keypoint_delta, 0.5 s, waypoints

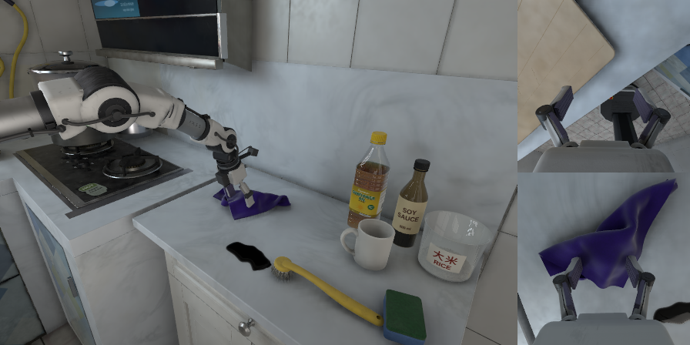R -52 462 797, 21 95 22, 72 0 -70, 72. L -1103 419 866, 0 100 0, 100 0 7, 96. Camera 497, 0 42 91, 100 -1 0

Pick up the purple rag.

R503511503503501496496501502 L500500500500500500500500500
